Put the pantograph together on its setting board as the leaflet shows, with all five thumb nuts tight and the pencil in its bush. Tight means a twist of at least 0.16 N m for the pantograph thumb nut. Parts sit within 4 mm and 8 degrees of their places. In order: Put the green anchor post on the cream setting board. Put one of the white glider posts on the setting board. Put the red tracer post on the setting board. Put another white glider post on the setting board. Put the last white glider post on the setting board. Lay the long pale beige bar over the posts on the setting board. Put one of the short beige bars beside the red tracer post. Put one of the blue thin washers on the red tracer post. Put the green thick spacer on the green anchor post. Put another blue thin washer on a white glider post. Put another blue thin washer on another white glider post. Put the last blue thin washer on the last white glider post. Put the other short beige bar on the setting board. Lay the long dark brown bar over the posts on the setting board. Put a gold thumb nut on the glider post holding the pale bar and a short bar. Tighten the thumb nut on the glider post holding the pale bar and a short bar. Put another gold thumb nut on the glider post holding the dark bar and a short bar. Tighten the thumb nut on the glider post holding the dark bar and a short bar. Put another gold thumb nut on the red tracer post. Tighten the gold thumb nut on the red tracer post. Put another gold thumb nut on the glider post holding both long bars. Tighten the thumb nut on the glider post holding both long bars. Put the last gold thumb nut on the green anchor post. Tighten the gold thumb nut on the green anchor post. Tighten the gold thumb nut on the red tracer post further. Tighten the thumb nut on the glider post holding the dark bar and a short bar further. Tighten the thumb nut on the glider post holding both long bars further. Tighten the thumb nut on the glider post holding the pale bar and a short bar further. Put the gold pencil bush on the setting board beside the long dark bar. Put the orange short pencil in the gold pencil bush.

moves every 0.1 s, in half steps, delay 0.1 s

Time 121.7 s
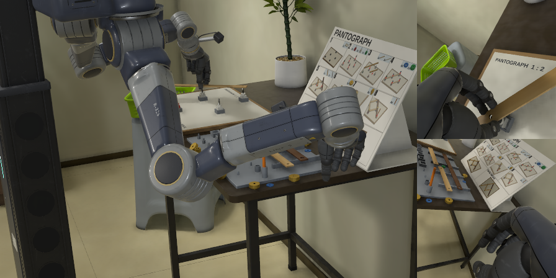C520 R548629557492595529532475591020t515530624i521564626m504564625r488565622l472567609e479617534 L485644792499600501474500404014t516468624i525440625m507439625r490457556l478458551e403608742

L498504500
L500506500
L498498500
hold
hold
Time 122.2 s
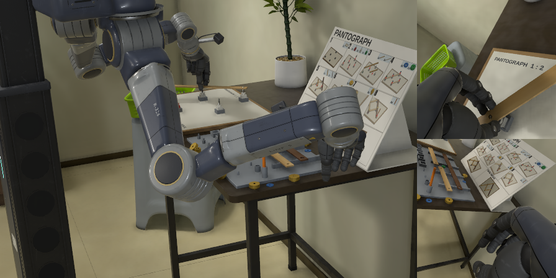C520 R548629557492595529532475591020t515530624i521564626m504564625r488565622l472567609e479617534 L485645792499600501474500404014t516469624i523439625m507439625r490457556l478458551e403609742

hold
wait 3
L500498500500504500500t502473489
L500498500500508500500
hold
L500500500
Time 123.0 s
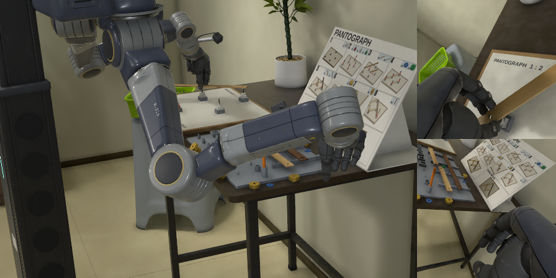C520 R548629557492595529532475591020t515530624i521564626m504564625r488565622l472567609e479617534 L485644792499600501470500404014t516469624i523439625m506439625r490457556l478458551e402608742

L500502498
hold
L498504500
hold
L498502500
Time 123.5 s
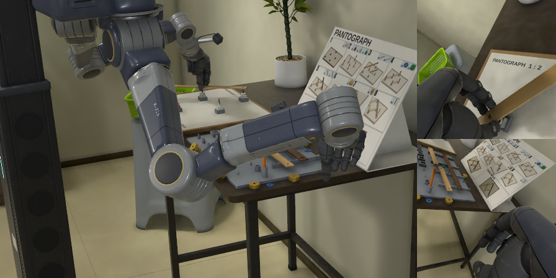C520 R548629557492595529532475591020t515530624i521564626m504564625r488565622l472567609e479617534 L485645792499600501470500405014t516469624i523439625m506439625r490457556l478458551e402609742

L498502500t502473489i499514495
hold
hold
hold
hold
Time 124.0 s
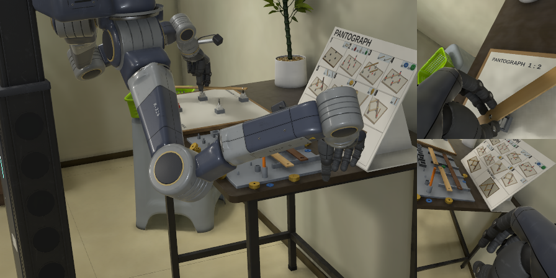C520 R548629557492595529532475591020t515530624i521564626m504564625r488565622l472567609e479617534 L485646792499600501470500405014t516468624i525439625m507439625r490457556l478458551e402609742

hold
L498496500
L498492500
L498490500
L498490500
L500490500
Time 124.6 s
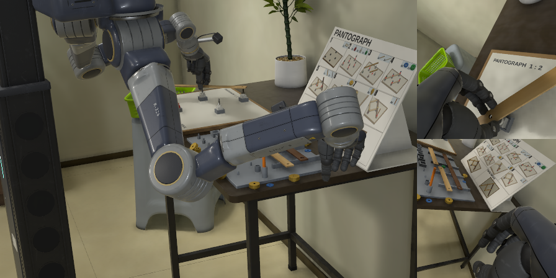C520 R548629557492595529532475591020t515530624i521564626m504564625r488565622l472567609e479617534 L485644792499600501470500405014t515468624i525440625m507439625r490457556l478458551e402609742

L500490500
hold
hold
hold
L496496497500496500500
L496496497502492500500
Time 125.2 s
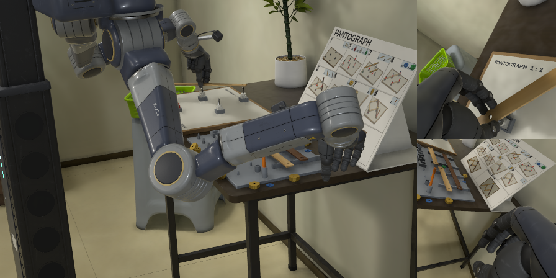C520 R548629557492595529532475591020t515530624i521564626m504564625r488565622l472567609e479617534 L485643792499600501471500404014t515468624i525440625m507439626r490457556l478458551e402608742

L498496500502494500500
L498498500
hold
hold
L498502500500498502500
L498506500
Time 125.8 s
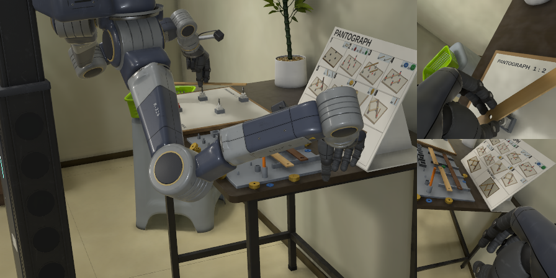C520 R548629557492595529532475591020t515530624i521564626m504564625r488565622l472567609e479617534 L485642792498600501474501403014t515468624i525440625m507439626r490457556l478458551e403608742

L500506500
L500506500
L498504498
L498504498
L498504500
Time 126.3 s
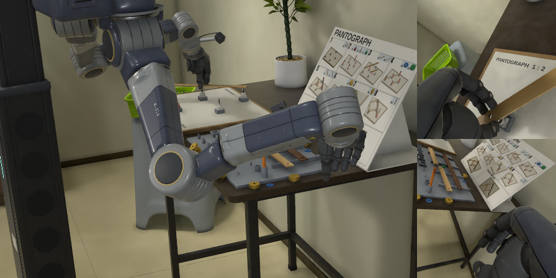C520 R548629557492595529532475591020t515530624i521564626m504564625r488565622l472567609e479617534 L485644791497600501475500403014t515468624i525440625m507439626r490457556l478458551e404608742

L498504500
L498504500t504473489m499513494
L498504500
L498504500
hold
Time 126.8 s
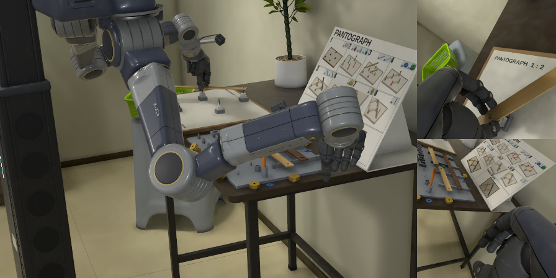C520 R548629557492595529532475591020t515530624i521564626m504564625r488565622l472567609e479617534 L485646791497600501475500403014t516468624i525440625m507439626r490457556l478458551e404609742

hold
hold
hold
L498502502
L498506502500502500500
L498508500
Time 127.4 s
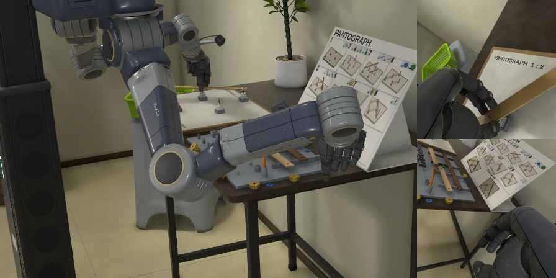C520 R548629557492595529532475591020t515530624i521564626m504564625r488565622l472567609e479617534 L485646792498600501475501403014t516468624i525440625m507439626r490457556l478458551e404609742

L500506500
L498506500
L498506498
L498506500
L498504500
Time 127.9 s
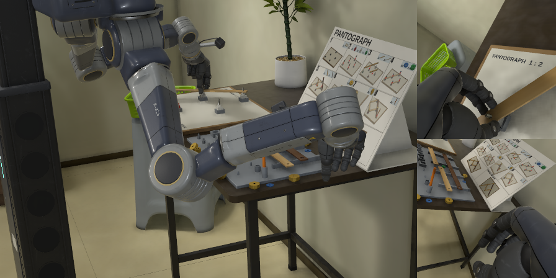C520 R548629557492595529532475591020t515530624i521564626m504564625r488565622l472567609e479617534 L485648792497600501474500403014t516468624i525440625m507439626r490457556l478458551e403610741

hold
hold
hold
Lt502486496i498507498m499507497
Lt499500500i500501500m500501500
Lt500501500i500499500m500499500
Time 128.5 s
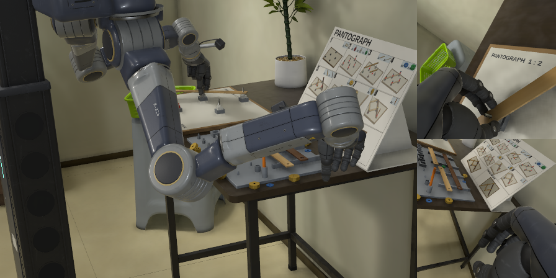C520 R548629557492595529532475591020t515530624i521564626m504564625r488565622l472567609e479617534 L485649792497600501474500403015t516469624i524439626m506439626r490457556l478458551e403610741

Lt500502500i500497500m500497500
Lt500503500i500496500m500496500
Lt500507500i500492500m500492500r500501502l500501501
Lt500505500r500500504l501502505
Li499496500r500501503l500501503
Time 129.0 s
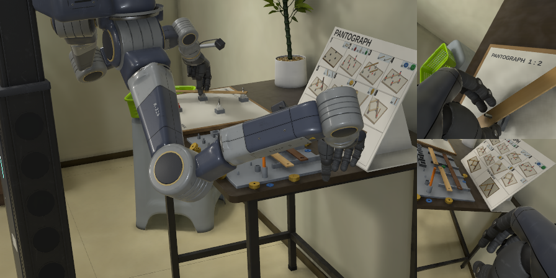C520 R548629557492595529532475591020t515530624i521564626m504564625r488565622l472567609e479617534 L485649792497600501474500403027t516475625i525433626m506432626r490458557l478459552e403610741

Lr500502506l501501505
Lr500502505l501501504
Lr500500504
Lm500501499r500500502l500501502
Lr500500502l500500501
Ll500500501
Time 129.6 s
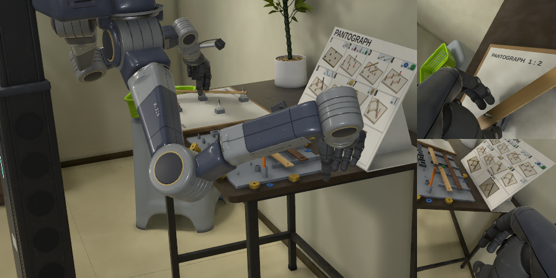C520 R548629557492595529532475591020t515530624i521564626m504564625r488565622l472567609e479617534 L485649792497600501474500403031t515477624i524430626m506430625r490459565l478461559e403610741

hold
L498484498e500488508
L498458498500502500500e499478514
L503440482500508500500t500499500e499476516
L510436457500518500500
L517450432500524500500
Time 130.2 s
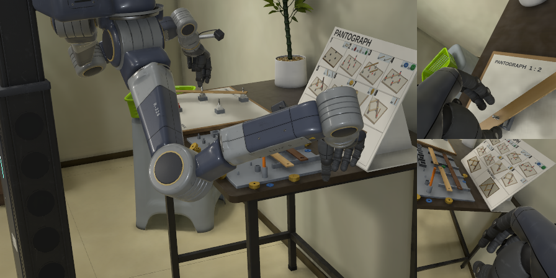C520 R548629557492595529532475591020t515530624i521564626m504564625r488565622l472567609e479617534 L485641790497600501471500404031t515477624i524430626m506431625r490459566l479461560e403607743

L524474413498526498500
L527494401498526498500e503510493
L527498399498526500500e505508495
L525498399498526500500e513510494
L525498399498526500500e517512495
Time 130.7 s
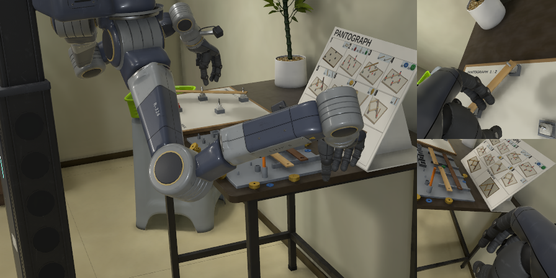C520 R548629557492595529532475591020t515530624i521564626m504564625r488565622l472567609e479617534 L493634764499600501447501415030t516476624i524430626m506431625r490459566l479461560e403608742

L525498401498526500500e523508496
L527498401498526500500e527506497
L529498402498526500500e533506498
L529498402498526500500e539504497
L527500399498526500500e543504496
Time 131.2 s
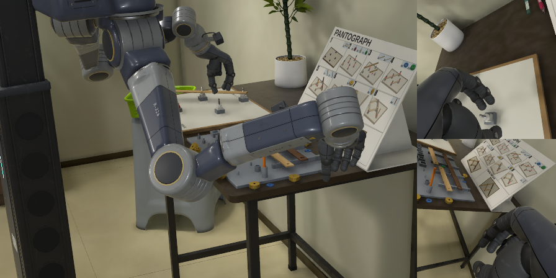C520 R548629557492595529532475591020t515530624i521564626m504564625r488565622l472567609e479617534 L500634739499600501430500429030t516476624i524430626m506431625r490459566l479461560e409610741

L527500399498526498500e548504495
L525502399498526500500e552502493
L527500399498526500500e559500491
L527502401498526500500e559498487
L526506403498524498500e558500484
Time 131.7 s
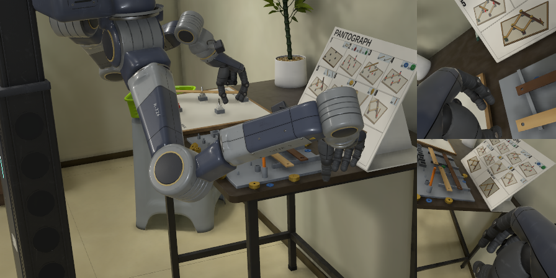C520 R548629557492595529532475591020t515530624i521564626m504564625r488565622l472567609e479617534 L507634711500600500415500448030t516476624i524430626m506431625r490459566l479461560e423611739

L522512417498522498500
L516520436498518500500
L510524459500512500500
L504526478500508500500
L500520492
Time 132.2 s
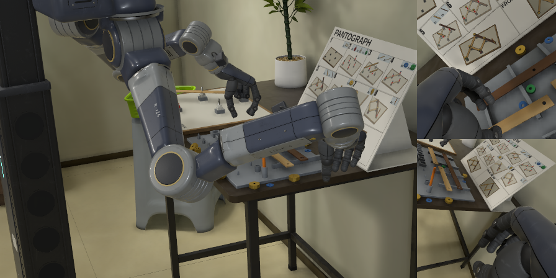C520 R548629556492595529532475591020t515530624i521564626m504564625r488565622l472567609e479617534 L513639690500600500406500465030t516476624i524430626m506431625r490459566l479461560e434612735

hold
hold
hold
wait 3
L497500504
hold
